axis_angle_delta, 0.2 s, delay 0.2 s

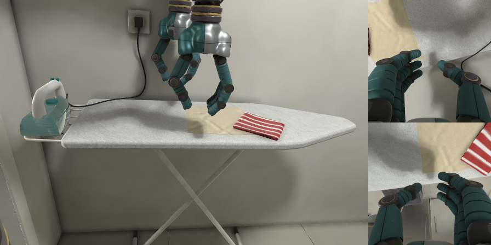R 530 490 1000, 3 0 -100, 99 -13 3, 48, tips 0 -39 231, 37 37 235, 0 37 235, -37 37 235. L 470 743 1014, -1 -3 -100, -96 30 0, 50, tips 0 40 231, 37 -38 234, 0 -38 234, -37 -37 234. Camera 392 -200 1262, 12 89 -43, 99 -10 7

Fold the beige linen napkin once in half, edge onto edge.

right position: 0.0 0.0 0.0; rotation: -0.72 0.69 0.03 0.3; gripper: 4.9; thumb: 0.0 -0.1 0.0; index: 0.0 0.1 0.0; middle: 0.0 0.1 0.0; ring: 0.0 0.1 0.0
left position: 8.1 2.4 -2.7; rotation: 0.20 -0.35 -0.91 3.7; gripper: 5.0; thumb: 0.0 0.1 0.0; index: 0.0 0.0 0.0; middle: 0.0 0.0 0.0; ring: 0.0 0.0 0.0
